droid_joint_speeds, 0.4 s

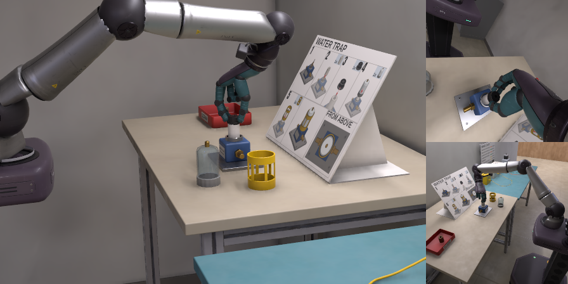R joints 26 55 43 53 -3 102 -121, 581 2 113, 0 0 -100, -64 77 0, 22, tips 15 26 124, 24 62 125, 6 64 125, -10 41 65, -22 40 59. Torso joints 598. Base. Camera 137 -1566 494, 23 94 -26, 97 -25 -3

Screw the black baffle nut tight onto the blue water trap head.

[0.00, 0.00, 0.00, -0.01, 0.00, 0.00, 0.00, 0.95, 0.002, 0.019, -0.008, 0.000, -0.013, -0.006, 0.001, -0.012, -0.006, 0.000, 0.000, -0.009, -0.001, 0.000, -0.008, 0.000, 0.000, 0.000, 0.000]
